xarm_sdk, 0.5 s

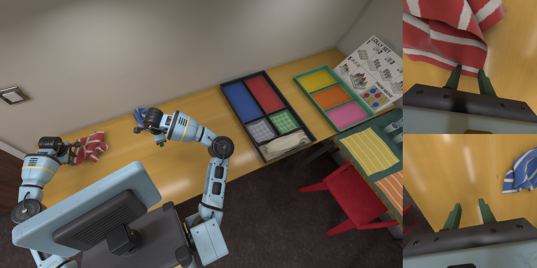R 540 -211 1001, 0 0 -100, 100 0 0, 40. L 694 260 834, 0 0 -100, -97 23 0, 38. Base. Camera 59 -185 1943, 41 -22 -89, -40 -92 4
right.set_servo_cartesian([540.2, -211.3, 1001.1, 179.9, -0.2, 90.1])
right.set_gripper_position(312)
left.set_servo_cartesian([694.2, 260.3, 834.0, 179.9, 0.2, -103.6])
left.set_gripper_position(291)
base.move(0.0, 0.0, 0.0)

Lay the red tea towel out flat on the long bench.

right.set_servo_cartesian([540.3, -211.5, 1001.1, 179.9, -0.1, 90.1])
left.set_servo_cartesian([694.3, 260.3, 829.7, 180.0, 0.3, -103.7])
left.set_gripper_position(244)
base.move(-0.1, -0.2, 0.0)
